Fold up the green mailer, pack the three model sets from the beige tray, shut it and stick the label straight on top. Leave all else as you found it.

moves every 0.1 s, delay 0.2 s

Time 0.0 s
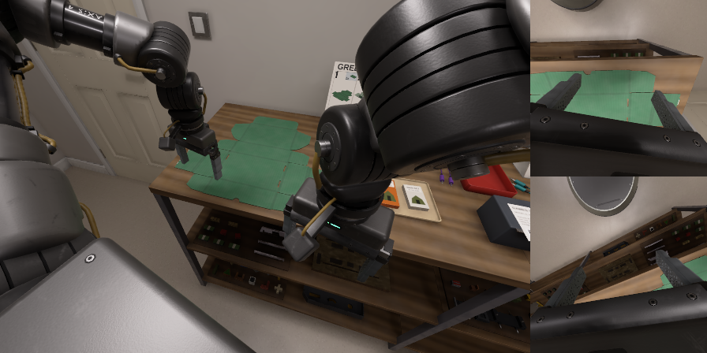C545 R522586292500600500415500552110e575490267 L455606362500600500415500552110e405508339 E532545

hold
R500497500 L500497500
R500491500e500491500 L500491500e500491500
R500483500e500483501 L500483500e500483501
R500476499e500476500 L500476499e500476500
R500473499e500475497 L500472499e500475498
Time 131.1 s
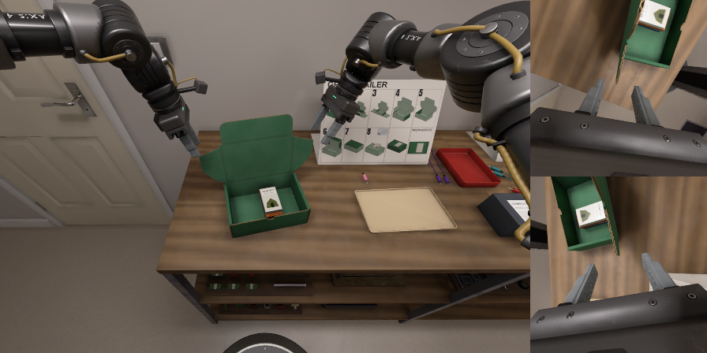C549 R538607383460590484479508597070e573531326 L453603364525597499522493403043e397521316 E500549

R500500499
R500500500
hold
hold
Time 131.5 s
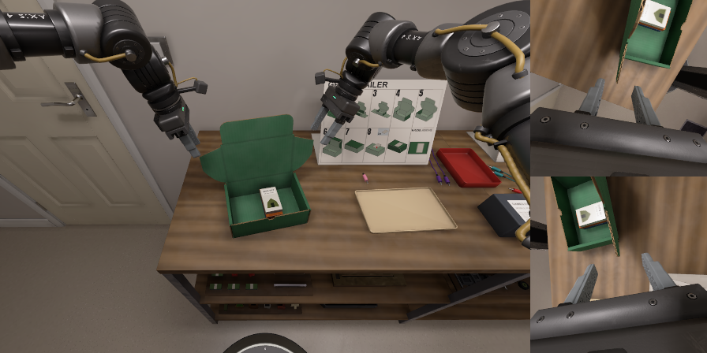C549 R538607383460590484479508597070e574531326 L453603364525597499522493403043e397521316 E500549

R495511498 L503512501
R490522496 L506523501
R488528496 L508529502499500500500
R488526497 L507527504
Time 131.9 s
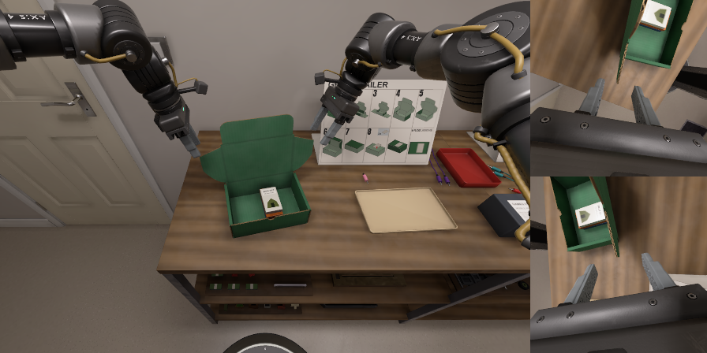C549 R538609383460590484479508597070e574532327 L453605364526597499522493403043e398522317 E500549

R492516498 L505517502
L502506500500500500500
R500499499
hold
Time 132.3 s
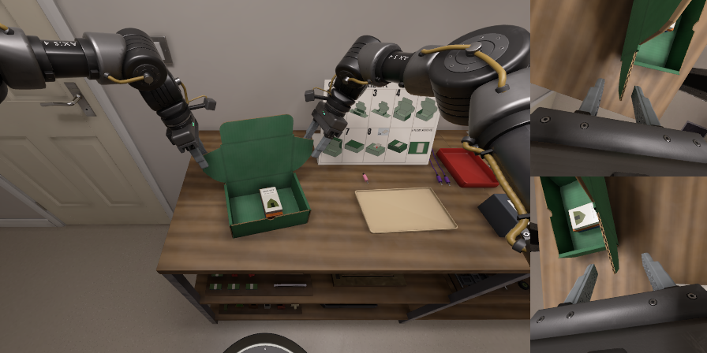C549 R533619381460590483479508597070e573538327 L456615365526597498522492403043e400528319 E500549

hold
hold
hold
R502500500 L499499499
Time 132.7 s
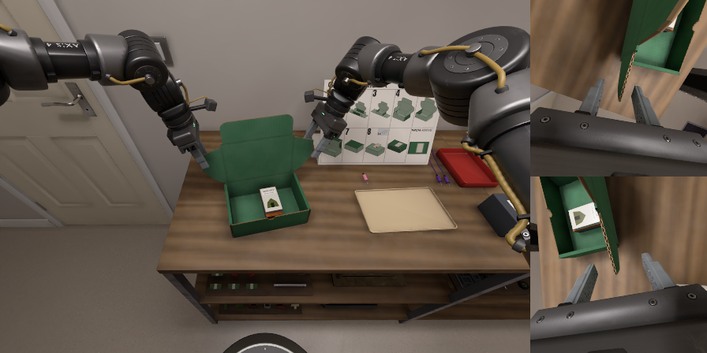C549 R533619382460590484479508597070e574538328 L456615365526597498522492403043e400528320 E500549

L499498498
hold
hold
hold
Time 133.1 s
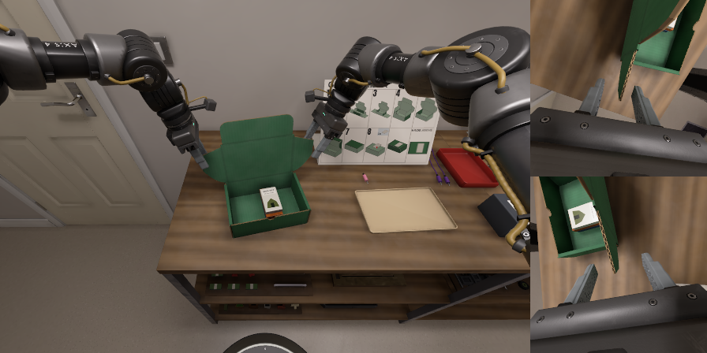C549 R534619382460590484479508597070e574538328 L456615365526597498522492403043e400528320 E500549

R500500500500500499460 L500500500500500500460
R500499500500500499460 L500500500500500500460
R500499499500500500460 L500500500500500500460
R500500499500500500460 L500500499500500500471
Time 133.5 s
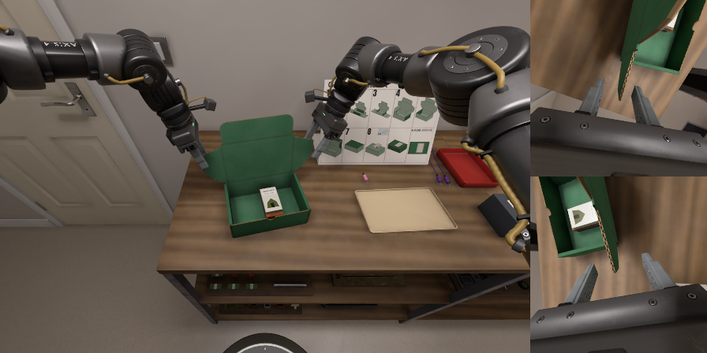C549 R534619382461591484479508597070e573538328 L456615365526597498522492403036e400528320 E500549

R500500500500500500460
R500500500500500500462 L500500500
hold
hold
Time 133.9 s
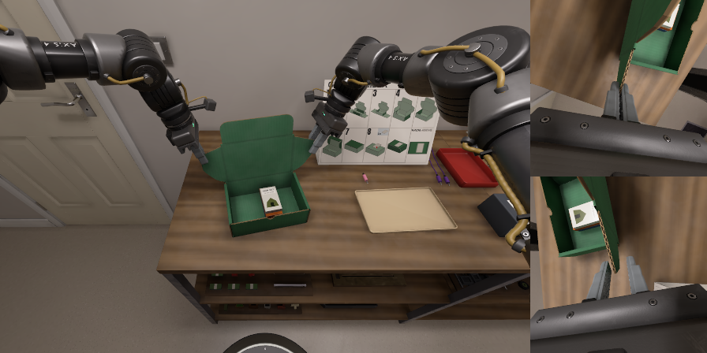C549 R533619382461590484479508597019e573538328 L456615365526597498522492403002e400528320 E500549

hold
hold
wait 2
R500500498500505500500 L501500498500494501500
R501500493500515499500 L502500494500485501500
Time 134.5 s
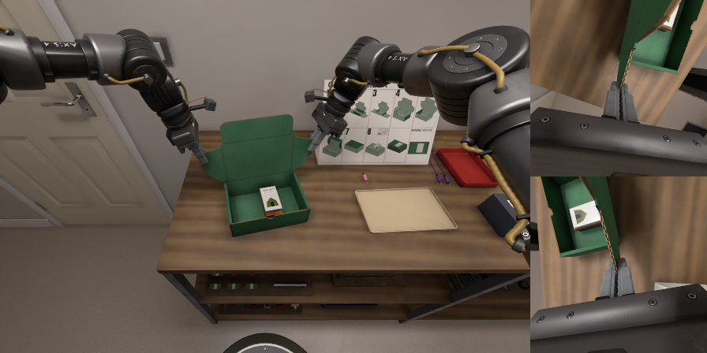C549 R534619382461590483479509597002e573538328 L456615365526597498522492403002e400528320 E500549

R501499488500523498500 L504499490500477502500
R500499486500526498500 L506499489499475502500
R499499487500526499500 L507500490499474502500
R497499488500526499500 L507500491499474502500
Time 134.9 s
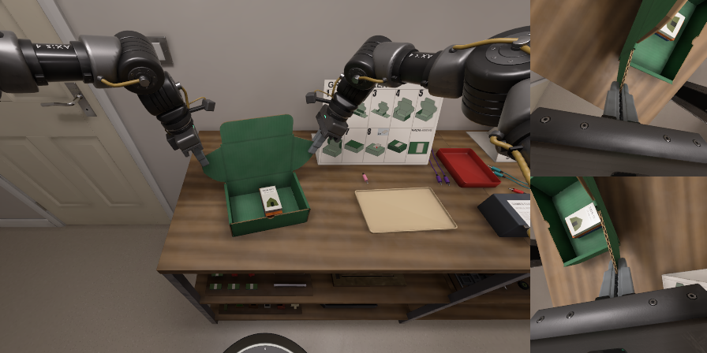C549 R534619378461592493502508600002e583537326 L457615362524597503544492410002e397529319 E500549

R496499488500525499500 L508500492499474502500e506497502
R494499488500526499500 L509500492499474502500
R493499489500526499500 L509500493499474502500
R492499489501525499500 L510500494499474502500
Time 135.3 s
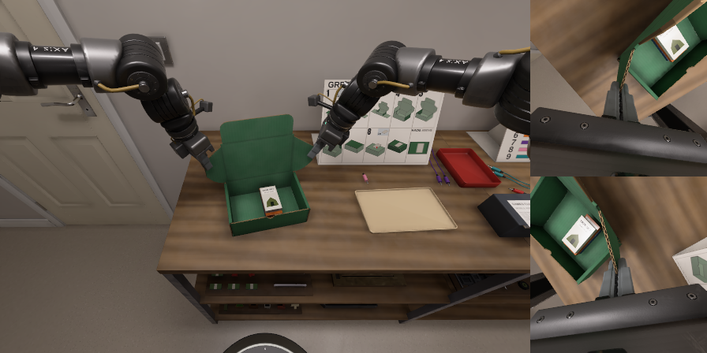C549 R533618373464593509538506592002e597538322 L460615358518598511574494433002e397529319 E500549

R492499490501525499500 L510501495499474502500
R491499490501526499500 L511501495499474502500
R491500491501525499500 L511501495499475502500
R490500492502526499500 L512501495500474502500e524495506
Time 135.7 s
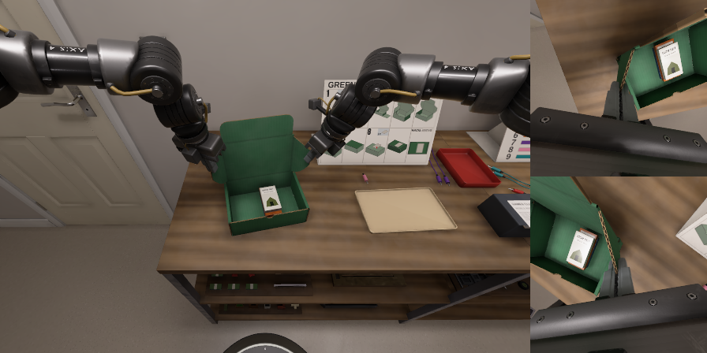C549 R530618369472593522569504572002e600539321 L463614356510598516593496464002e402528321 E500549

R489500493503525499500 L512502496501475502500e528488504
R489501493504525500500 L512502497503475502500e528488503
R490502494506524501500 L511504498506477502500e527495504
R491505497510521502500 L509506500510480502500e529494503
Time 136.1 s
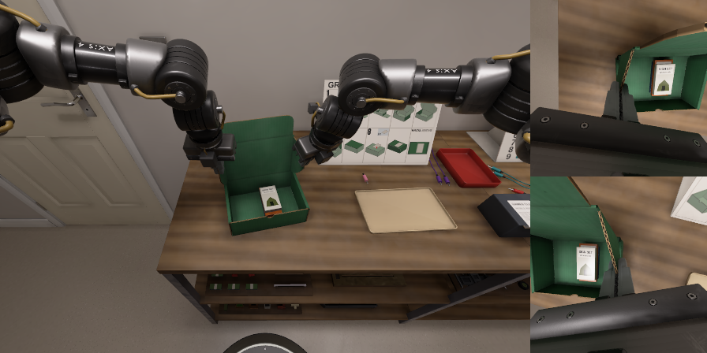C549 R526618365483593534591501542002e594539323 L468615354501598520600499501002e412526323 E500549

R493509500515515504500 L506509501515485503500e531493502
R496513503520508505500 L502513502520492504500e532500503
R499516506523502505500 L500516503523498505500e538502502
R499518508525498505500 L498518505525501506500e548504501
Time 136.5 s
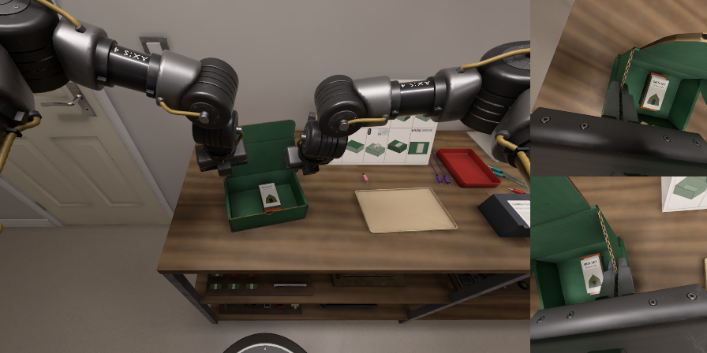C549 R522621364490584553599501517002e587540326 L472617354491593536597500526002e425523324 E500549

R500517509522497504500 L497517505522503506500e548510501
R500513508516497502500 L498513505516503505500e538514501
R500510507512498501500 L498511504512502505500e534514500
R498510505511498501500 L497510504511502504500e536511497
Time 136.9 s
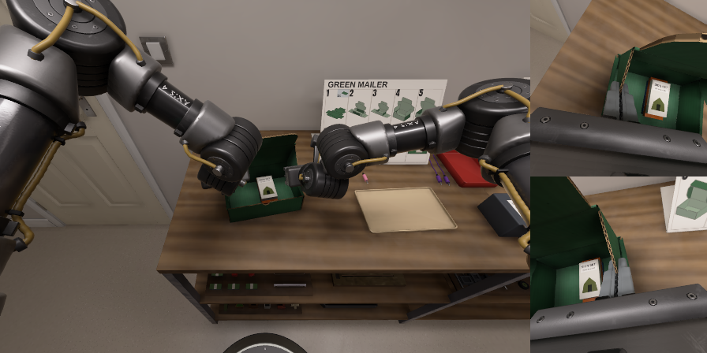C549 R521627368484562577598501520002e589553326 L471623356486576564597499523002e441524325 E500549

R500508505510498501500 L498508504510502504500e536510495
R502505504 L499505502e523507496
R502502503501499500500 L500502501502500501500
hold
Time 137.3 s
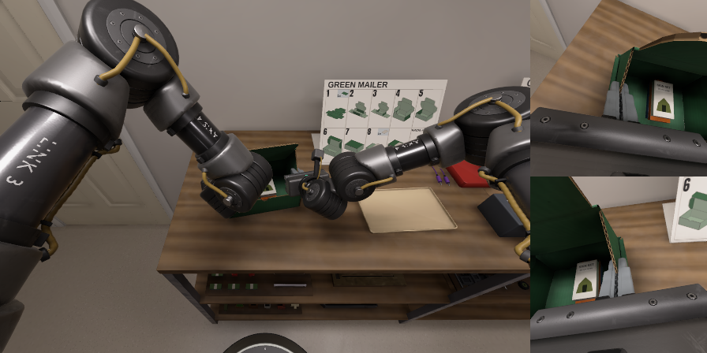C549 R522631369481548585598499522002e592556325 L470627358484565575598501520002e455529324 E500549

L499500501
L499500501500500500540
L499500501501500500540
L499500500501500500540
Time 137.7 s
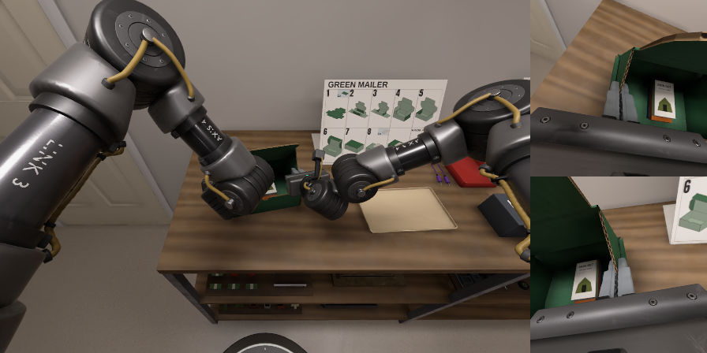C549 R522631370481548585597499523002e591554325 L470627358484564575598501520002e457530324 E500549

L500500500500500500540
L501500500500500500540
L500500501500500500535
L500500500
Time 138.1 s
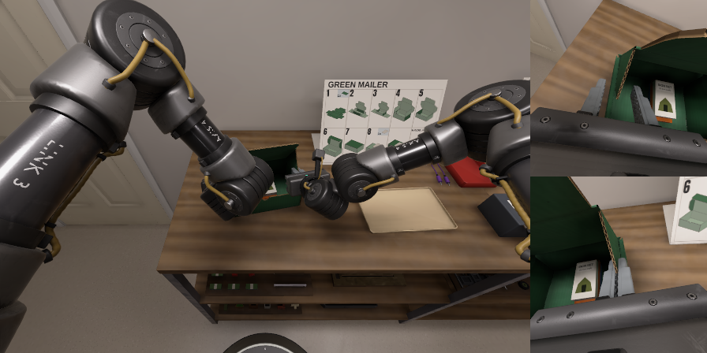C549 R522631370481548585597499523002e592554325 L470627358484564575598501520048e457530324 E500549

hold
hold
L502494493
L504485483e517485491
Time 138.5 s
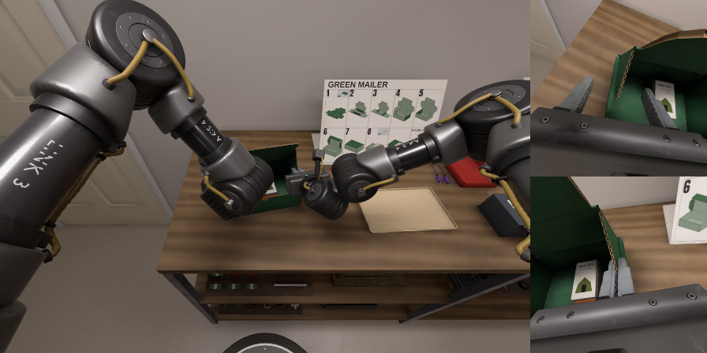C549 R522631370481548585597499523002e592554325 L470627358484564575598501520075e457530324 E500549

L501478477499496497500e520470485
L495476478497490493500e507465486
L488476483494483488500e483464491
L483478488492479484500e463464495
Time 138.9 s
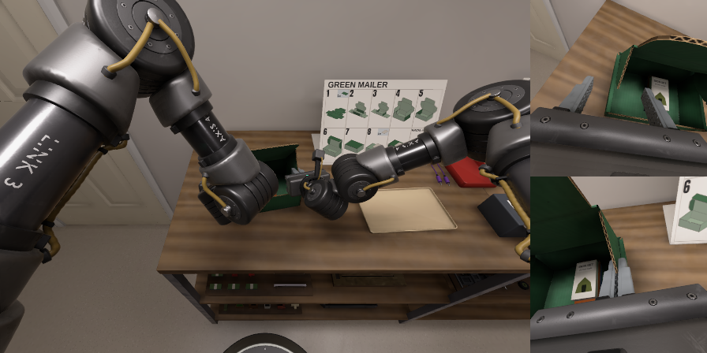C549 R522631370481548585597499523002e591554325 L470620351483565574597498523075e462524321 E500549

L480479492492477482500e451469497
L481479493492476481500e445472496
L484480497491476481500e444477494
L488481504491476481500e442485494
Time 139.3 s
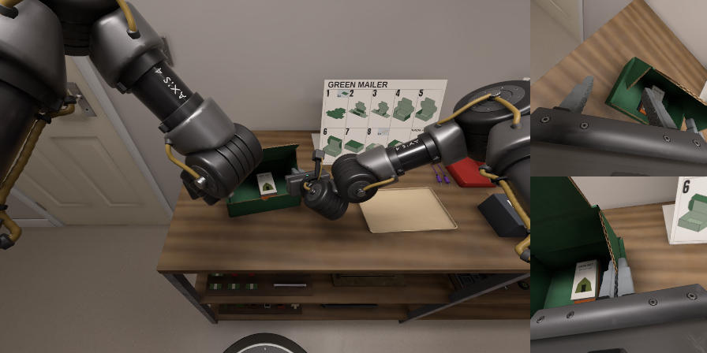C549 R522631370481548585597499523002e592554325 L464611346479576561584481552075e451509318 E500549

L491483513492476481500e444495496
L495483522492476481500
L498484527492477482500
L500484529492477482500
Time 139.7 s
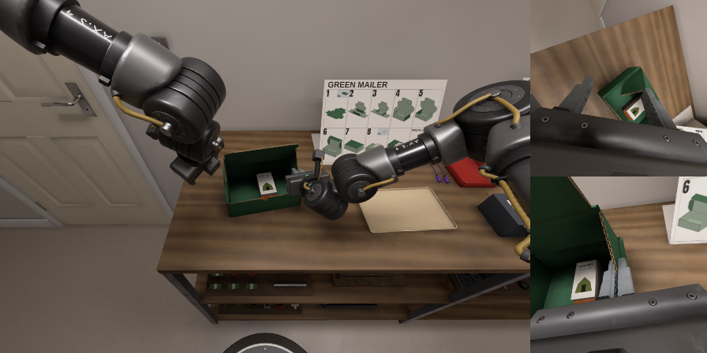C549 R522631370481548585597499523002e591554325 L459604349483588545554470579075e427503316 E500549

L502484530492477482500
L505484531492477481500
L518490527493478483500
L535496523494480484500
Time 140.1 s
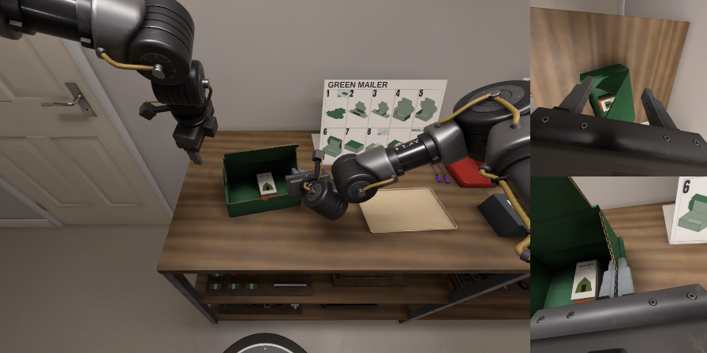C549 R522631370481548585597499523002e591554325 L459597360495595530516471594075e414505315 E500549

L548502519495482486500e527515513
L553505515495485488500e533515513
L542505509497489492500
L520503504499495496500
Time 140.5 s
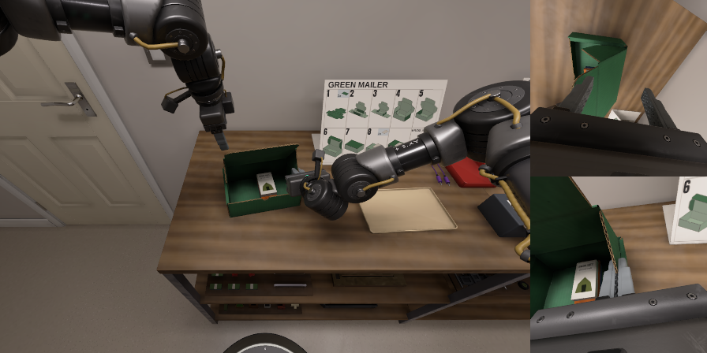C549 R522631370481548585597499523002e592554325 L474596369509597522483480597075e418511319 E500549

hold
hold
hold
L509501499500501500500
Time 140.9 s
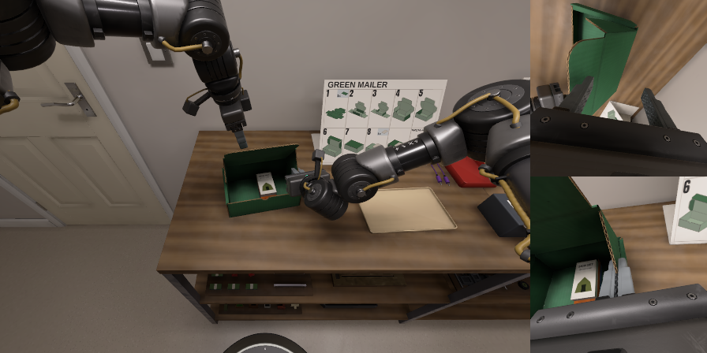C549 R522631370481548585597498523002e591554325 L482597371513597520476483596075e425514321 E500549

L517503497500502500500
L516507492
L510510488
L505513487
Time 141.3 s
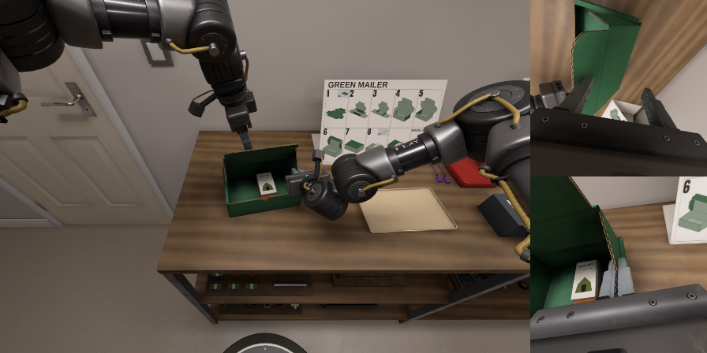C549 R522631370481548585597499523002e591554325 L486598370513597520477483596075e427515322 E500549

R499500501 L504517488
L503521491
L502523494
L501524499
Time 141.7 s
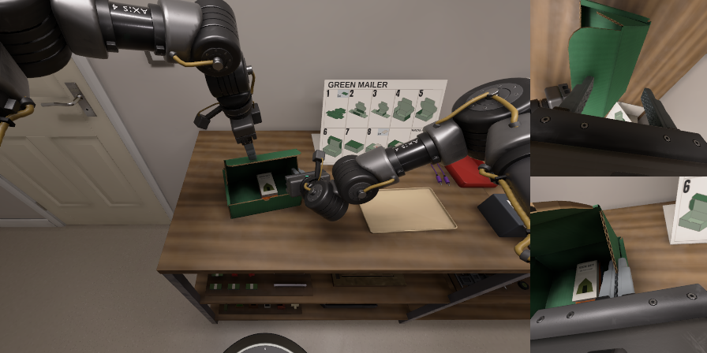C549 R522631370480548586597499523002e591553325 L488603365513597520477483596075e428517323 E500549

L500523502e502514505
L499522507e503512504
L498521511
L498518513
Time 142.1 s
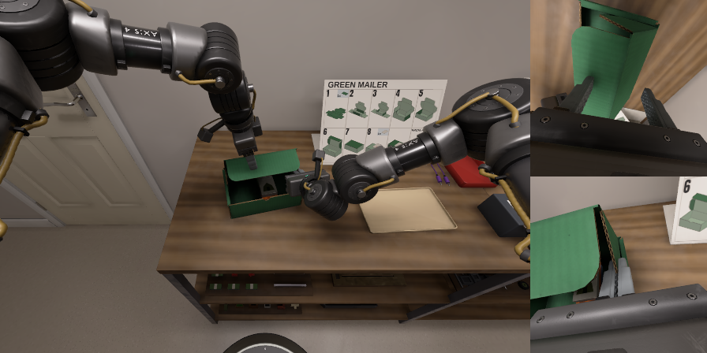C549 R522631370480548586597500523002e591553325 L489611365513597520478483596075e428522324 E500549

L497515514
L497509510
L498503504500500500500
L501497495494501499500
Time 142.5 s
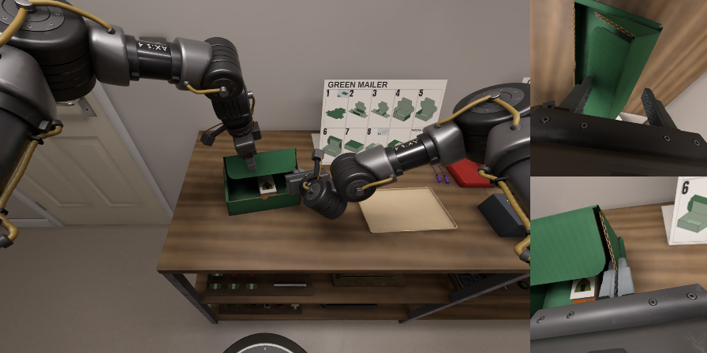C549 R522631370482548586598498522002e592555325 L488617370513597519477484596076e429526326 E500549

L503493489487502497500
L503492489484503496500
L503494492483504496500
L502497494482504497500
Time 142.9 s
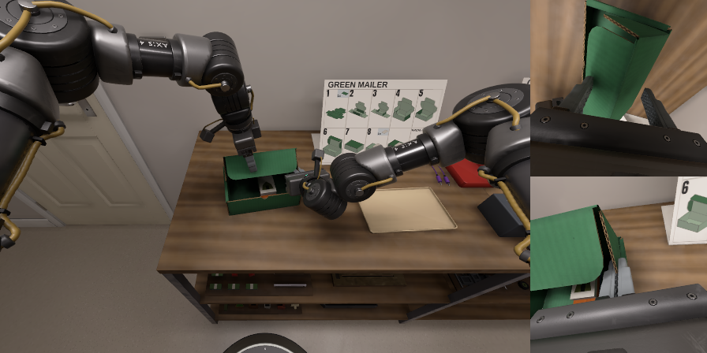C549 R522631370482548586598498522002e592555325 L489616367516598507479497598075e430527326 E500549

L502499496482503497500
L502499497482503497500
L502499498484503496500
L502498499490502497500
